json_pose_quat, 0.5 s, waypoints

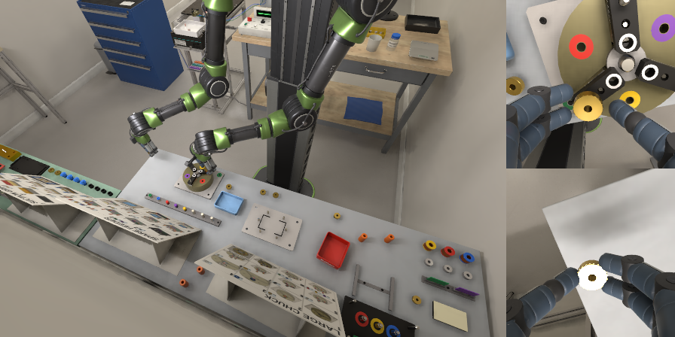R 421 -514 915, 0 0 -100, 8 100 0, 17, tips 0 -18 145, 12 16 146, -12 16 146. L 382 -192 942, -1 0 -100, -17 -99 1, 32, tips 0 25 145, 12 -24 147, -12 -24 146. Base. Camera 798 337 1808, -48 -32 -81, -50 86 -4
{"right": {"position": [0.421, -0.514, 0.915], "rotation": [0.001, 0.041, 0.999, -0.001], "gripper": 0.017, "thumb": [0.000, -0.018, 0.145], "index": [0.012, 0.016, 0.146], "middle": [-0.012, 0.016, 0.146]}, "left": {"position": [0.382, -0.192, 0.942], "rotation": [0.002, 0.997, -0.083, -0.003], "gripper": 0.032, "thumb": [0.000, 0.025, 0.145], "index": [0.012, -0.024, 0.147], "middle": [-0.012, -0.024, 0.146]}, "base": [0.000, 0.000, 0.000]}

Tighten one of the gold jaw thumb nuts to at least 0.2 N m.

{"right": {"gripper": 0.002, "thumb": [0.000, -0.009, 0.142], "index": [0.012, 0.009, 0.144], "middle": [-0.012, 0.007, 0.143]}, "left": {"position": [0.381, -0.191, 0.941], "gripper": 0.025, "thumb": [0.000, 0.020, 0.146], "index": [0.012, -0.019, 0.147], "middle": [-0.012, -0.019, 0.147]}}
